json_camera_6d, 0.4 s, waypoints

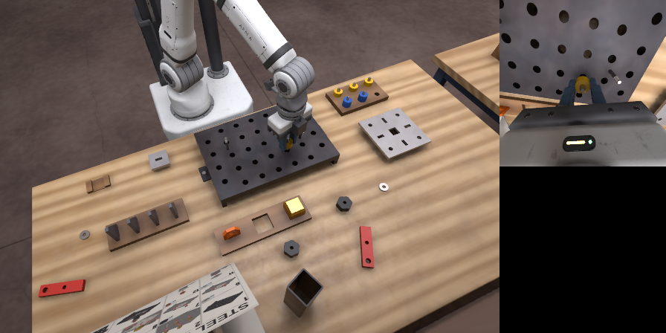R 106 -67 831, 5 55 83, 79 -53 31, 27. Base. Camera 1522, -5 -55 -83
{"arm": {"position": [0.106, -0.067, 0.831], "rotation": [-0.617, -0.638, 0.461, 0.785, -0.535, 0.311], "gripper": 0.027}, "base": [0.000, 0.000, 0.000]}

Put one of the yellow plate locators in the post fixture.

{"arm": {"position": [0.106, -0.063, 0.837], "rotation": [-0.618, -0.657, 0.431, 0.785, -0.536, 0.311], "gripper": 0.000}, "base": [0.000, 0.000, 0.000]}
